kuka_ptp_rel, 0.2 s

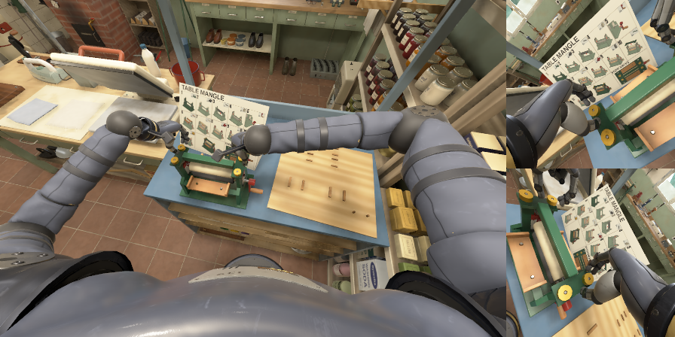R joints 78 16 -101 105 40 -66 74, 481 67 222, -1 -1 -100, 88 48 -1, 35, tips 15 21 125, 24 71 126, 6 72 126, -10 40 60, -22 40 54. L joints 18 51 -20 111 48 -69 14, 517 295 224, -1 0 -100, -96 29 1, 34, tips 16 -23 124, 24 -73 125, 7 -72 125, -9 -40 60, -21 -40 54. Torso joints 910. Base. Camera 118 4 746, 52 3 -85, 6 -100 0

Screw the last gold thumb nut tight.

R: PTP_REL {A1 2.99, A2 2.75, A3 -2.78, A4 -2.55, A5 10.69, A6 15.69, A7 -23.24}
R: GRIP(35.9)
R: SET_little({little_x 0.8, little_y -0.8, little_z 4.1})
L: PTP_REL {A1 0.08, A2 -5.11, A3 -0.88, A4 3.27, A5 -15.71, A6 -10.19, A7 19.74}
L: GRIP(35.4)
L: SET_thumb({thumb_x -1.2, thumb_y 0.4, thumb_z 0.0})
L: SET_little({little_x -0.4, little_y 0.3, little_z 4.1})
